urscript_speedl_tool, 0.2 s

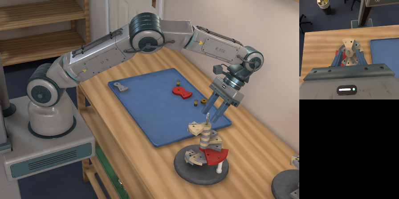R 228 797 1103, -51 82 -26, -45 0 89, 42. Base. Camera 1024, 2 56 83, 100 -3 0

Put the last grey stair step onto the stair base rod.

speedl(in_tool([0.054, 0.084, -0.149, 0.13, 0.00, -0.18]), a=5)
rq_move(150)
set_base([0.000, 0.000, 0.00])
